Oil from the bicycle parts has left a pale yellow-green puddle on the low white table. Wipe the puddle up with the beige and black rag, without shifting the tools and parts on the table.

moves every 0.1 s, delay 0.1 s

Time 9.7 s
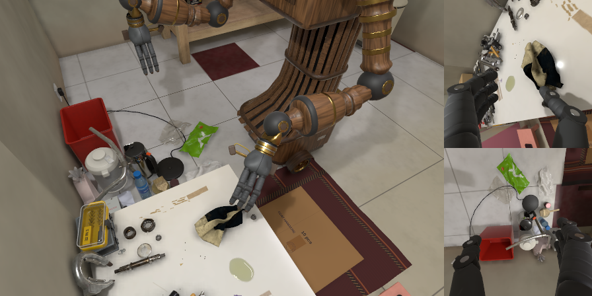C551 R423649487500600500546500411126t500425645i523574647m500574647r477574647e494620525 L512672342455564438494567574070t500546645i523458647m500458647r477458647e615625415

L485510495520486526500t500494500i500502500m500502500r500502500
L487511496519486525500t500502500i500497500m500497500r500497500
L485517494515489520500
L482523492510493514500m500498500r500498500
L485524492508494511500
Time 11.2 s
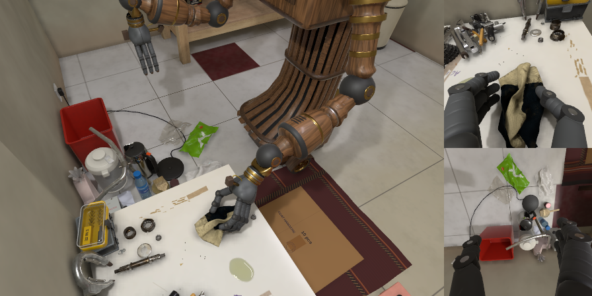C551 R423649487500600500546500411126t500425645i523574647m500574647r477574647e494620525 L500689337440559446447521582058t500537645i523462646m500462646r477462646e603627413

L500505501t500503500i500500501m500500501r500500501
L500505501t500503500i500499500m500499500r500499500
L500505501i500498500m500498500r500498500
L500505500
L500506500
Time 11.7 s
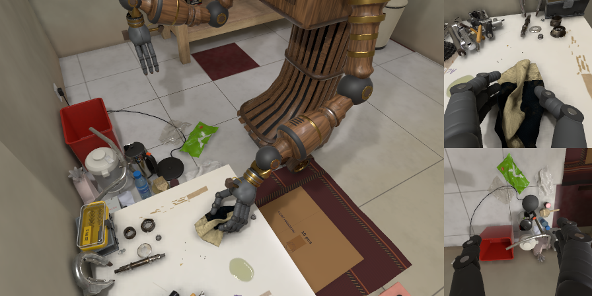C551 R423649487500600500546500411126t500425645i523574647m500574647r477574647e494620525 L500692337440559446447521582059t500539645i523462647m500462647r477462647e601628413

L501506500
L501505500
L501507500
L501500500
hold
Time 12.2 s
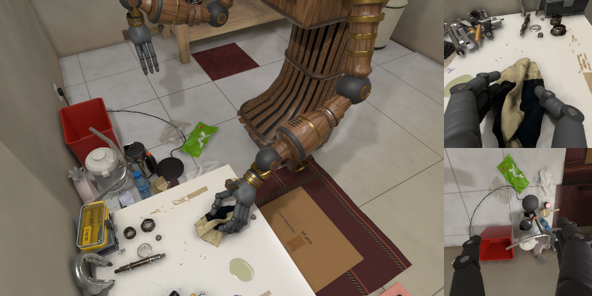C551 R423649487500600500546500411126t500425645i523574647m500574647r477574647e494620525 L500693337440559446447521582059t500539645i523462647m500462647r477461646e601628414

L500500499t500502501
hold
hold
hold
L500500499t500495500i500505500m500505500r500505500
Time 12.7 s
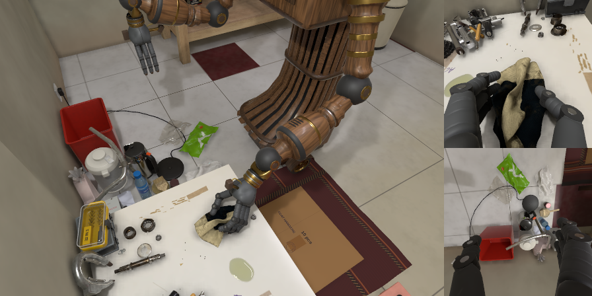C551 R423649487500600500546500411126t500425645i523574647m500574647r477574647e494620525 L500693337440559446447521582060t500539645i523462647m500462647r477462647e601628413

L499500499
L499499499i500505500m500505500r500505500
Lt500495500i500505500m500505500r500505500
Lt500495500i500505500m500505500r500505500
L500499500t500495500i500505500m500505500r500505500
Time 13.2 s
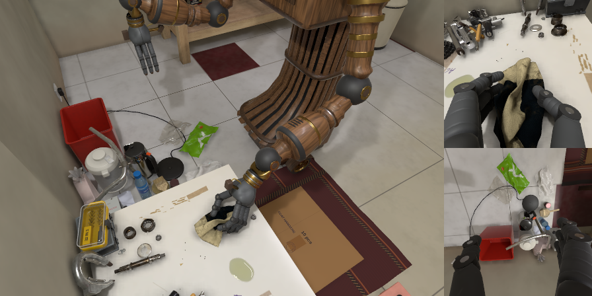C551 R423649487500600500546500411126t500425645i523574647m500574647r477574647e494620525 L500693337440559446447521582047t500533645i523469647m500469647r477466647e601628413

Lt500494500i500505500m500505500r500505500
L500499500t500494500i500505500m500505500r500505500
Lt500494500i500505500m500505500r500505500
L500499500t500494500i500505500m500505500r500505500
Lt500494500i500505500m500505500r500505500
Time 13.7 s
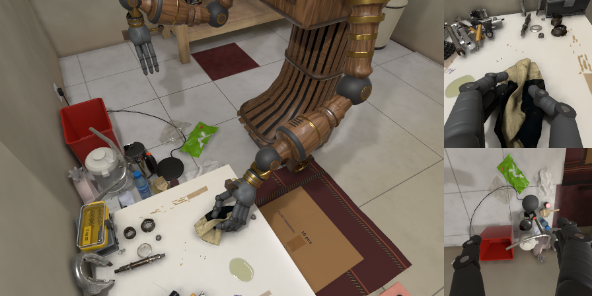C551 R423649487500600500546500411126t500425645i523574647m500574647r477574647e494620525 L499692337440559446447521582032t500526645i523476647m500476647r477472647e601628413

L500499500t500494500i500505500m500505500r500506500
Lt500494500i500505500m500505500r500506500
L500499500t500494500i500505500m500505500r500506500
Lt500494500i500505500m500505500r500506500
L500499500t500494500i500505500m500505500r500506500
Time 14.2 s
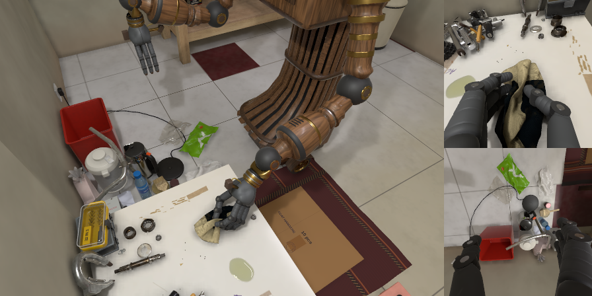C551 R423649487500600500546500411126t500425645i523574647m500574647r477574647e494620525 L499692337440559446447521582017t500518645i523483647m500483647r477479647e601628413

Lt500494500i500505500m500505500r500506500
Lt500494500i500505500m500505500r500506500
Lt500494500i500505500m500506500r500507500
Lt500494500i500505500m500506500r500507499
L500500501t500494500i500505500m500506500r500508499
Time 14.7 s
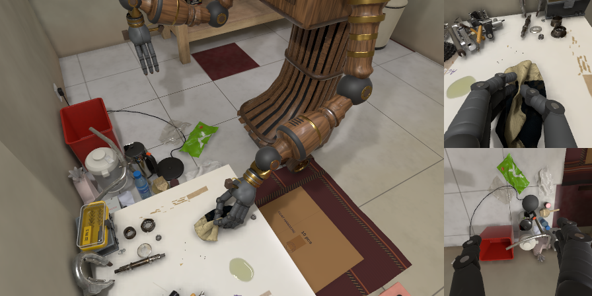C551 R423649487500600500546500411126t500425645i523574647m500574647r477574647e494620525 L499691336440559446447521582002t500510645i523490647m500490647r477486648e601628413

Lt500494500i500505500m500506500r500508499
Lt500493499i500505500m500508499r500507499
Lt500497498i500506499m500504498r500507499
Lt500497498i500505500r500507499
L500500500i500504500r500507499
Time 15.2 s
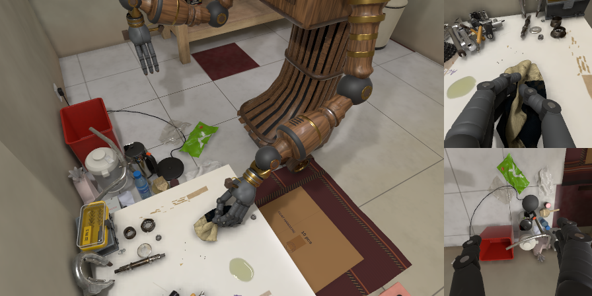C551 R423649487500600500546500411126t500425645i523574647m500574647r477574647e494620525 L499691337440559446447522582001t500509646i523498646m500490648r477492648e601628413

L500492500r500507499
L500482500t500494497i500501499m500506498r500503498
L500471500t500491496i500502498m500508497r500502498
L501465498500501501500t500492497i500501499m500507498r500500499
L503464492t500493497
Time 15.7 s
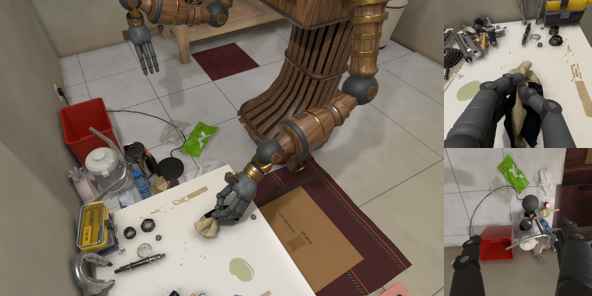C551 R423649487500600500546500411126t500425645i523574647m500574647r477574647e494620525 L500680336439559446448521583001t500508646i523501645m500490648r477498645e607626410

L507468483500500501500
L512479471500498501500
L517490461500497500500
L519496456500497500500
L519499456499496500500
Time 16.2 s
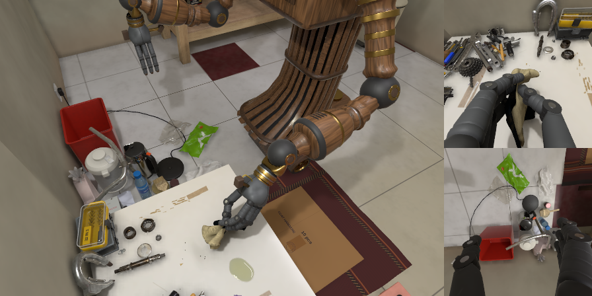C551 R423649487500600500546500411126t500425645i523574647m500574647r477574647e494620525 L507670319441558445445520581001t500508646i523501646m500489649r477498646e612618397

L516500464
L512499474499498500500
L507499486
hold
L500500500500499499500
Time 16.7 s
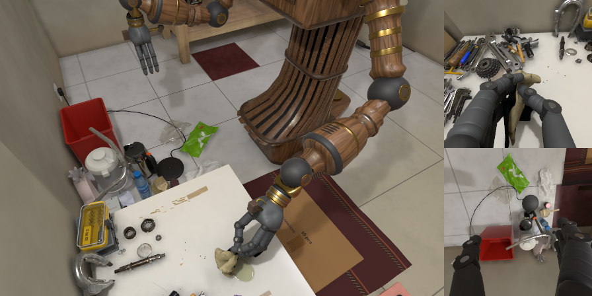C551 R423649487500600500546500411126t500425645i523574647m500574647r477574647e494620525 L513670307443558442442521579001t500508646i523501646m500489649r477498646e612614391

hold
hold
hold
hold
hold
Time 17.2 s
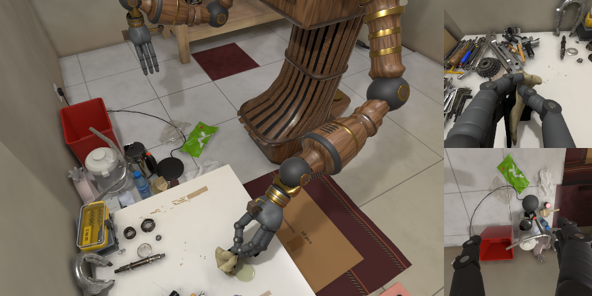C551 R423649487500600500546500411126t500425645i523574647m500574647r477574647e494620525 L512670307443558442442522578001t500508646i523501646m500489649r477498646e612614391

hold
hold
hold
L501501500
L501507498
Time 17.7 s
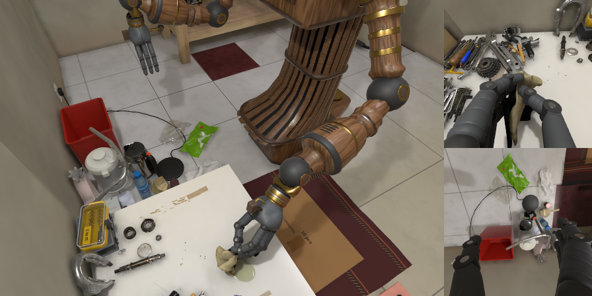C551 R423649487500600500546500411126t500425645i523574647m500574647r477574647e494620525 L513670307443558442442522578001t500508646i523501646m500489649r477498646e612614391

L501514496500499501500
L500521493500498501500
L501526492500497500500
L502528491501497500500
L502528491501497500500
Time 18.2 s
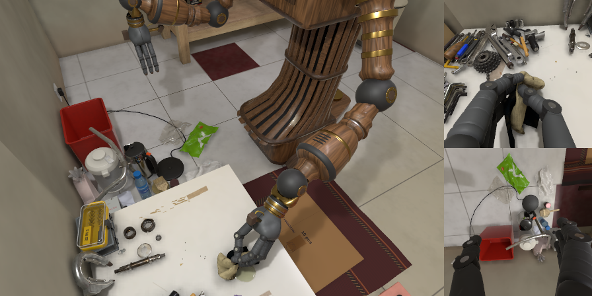C551 R423649487500600500546500411126t500425645i523574647m500574647r477574647e494620525 L513683303445558440439521576001t500508646i523501646m500489649r477498646e603618393

L501523493
L501517494500498500500t500493497m500508497
L502510485499497500500
L504505478499497499500
L511502478499497499500
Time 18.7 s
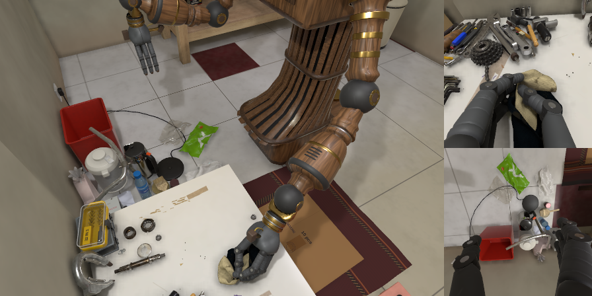C551 R423649487500600500546500411126t500425645i523574647m500574647r477574647e494620525 L514691296448558437435521573001t500507646i523501646m500489649r477498646e593618391

L520500483499497499500
L526500492
L528500500
L526500510500502500500
L522500518500503501500t500492497
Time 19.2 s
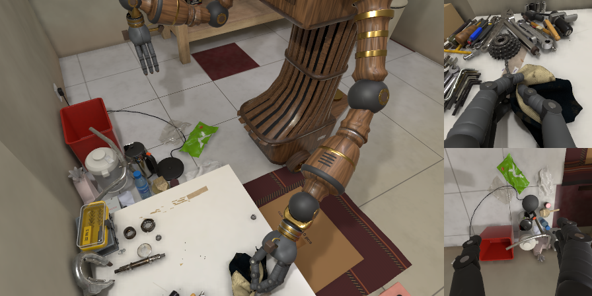C551 R423649487500600500546500411126t500425645i523574647m500574647r477574647e494620525 L529691294449558436435523572001t500507646i523501646m500489649r477498645e603616390

L512500524501503501500i500501500m500509497r500501500
L502500526502503501500t500491496
L492500523502503501500t500490495i500502499m500510496r500502499
L483500517t500489495m500511496r500502499
L477500508
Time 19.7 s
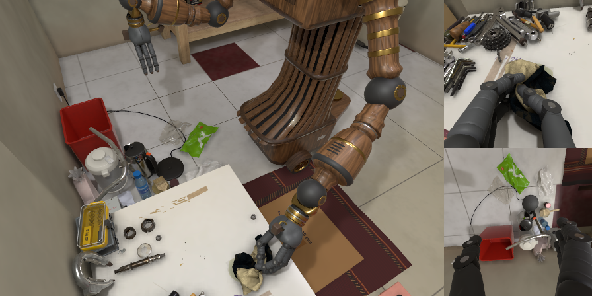C551 R423649487500600500546500411126t500425645i523574647m500574647r477574647e494620525 L527691305446559440438520575000t500506645i523502645m500488649r477498645e611617395

L474500499
L476500490500499500500
L481500482499498500500t500492496m500511496
L491500477499497500500t500493497i500499500m500510496r500499500
L500500475499497499500
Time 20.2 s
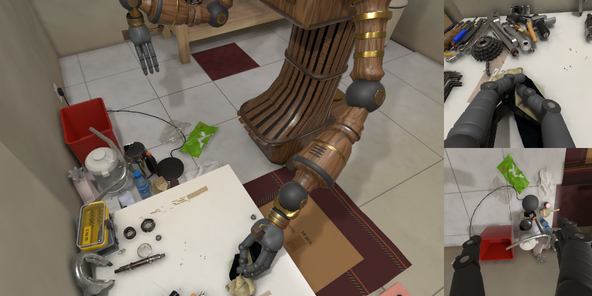C551 R423649487500600500546500411126t500425645i523574647m500574647r477574647e494620525 L516691298447558438436521574000t500506645i523502645m500488649r477500644e597618393

L511500477499497499500
L519500482499498499500r500499501
L526500491499499499500t500495498i500499501m500509497r500498502
L529500501
L526500511500501501500r500499501
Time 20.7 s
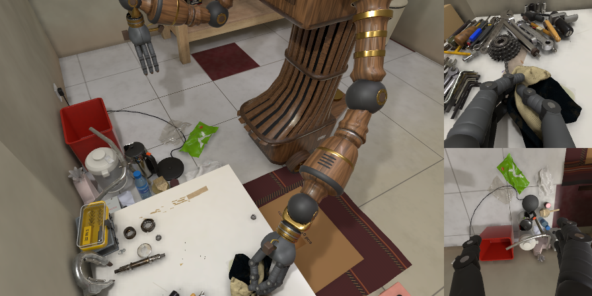C551 R423649487500600500546500411126t500425645i523574647m500574647r477574647e494620525 L527691291450558435434523571001t500506645i523501646m500488649r477498646e601616390

L521500519501503501500t500494498m500510497
L512500524502503501500t500493496i500501499m500510496r500501499
L502500526502503501500t500492496m500511496
L491500523502503501500t500491496i500502499r500502499
L483500518
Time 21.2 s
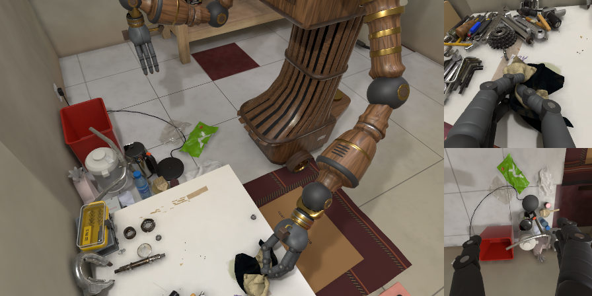C551 R423649487500600500546500411126t500425645i523574647m500574647r477574647e494620525 L531691303446559439437520575000t500506645i523502645m500488649r477498645e613616394

L477500509t500492496
L473500500t500493497i500500501r500501500
L475500489499499500500t500492496
L481500481t500495498i500498501m500509497r500499501
L490500477499498500500i500499500
